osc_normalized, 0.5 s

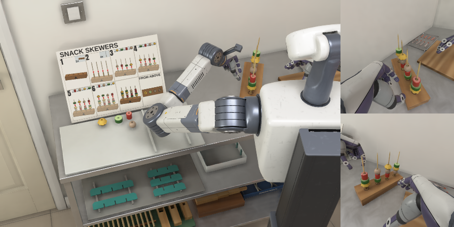R 535 -93 153, -3 48 -88, 94 32 14, 96, tips 15 -12 123, 21 106 124, 4 106 125, -13 107 122, -28 104 102. L 554 134 151, -9 -50 -86, -98 19 -1, 19, tips 15 -23 125, 15 -71 125, 6 -43 74, -10 -40 66, -21 -39 59. Base. Camera -840 372 1261, 72 3 -69, 2 -100 -1

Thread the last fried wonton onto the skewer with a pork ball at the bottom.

[0.000, 0.000, 0.000, 0.000, 0.000, 0.000, -1.00, 0.000, 0.000, 0.000, 0.000, 0.000, 0.000, 0.000, 0.000, 0.000, 0.000, 0.000, 0.000, 0.000, 0.000, 0.000, -0.022, 0.053, 0.014, 0.000, 0.000, 0.000, 0.47, -0.001, 0.039, -0.001, 0.001, -0.046, 0.000, 0.000, 0.000, 0.000, 0.000, 0.000, 0.000, 0.000, 0.000, 0.000, 0.000, 0.000, 0.000]
